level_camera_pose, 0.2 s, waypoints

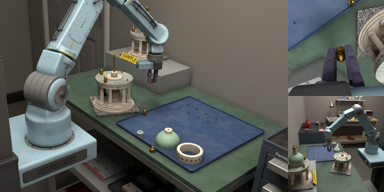R 71 580 1447, 0 100 1, -94 0 -34, 14. Camera 729, 2 42 91, 100 -5 0
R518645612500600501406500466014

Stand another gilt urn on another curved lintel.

R507642623500600501404500471000
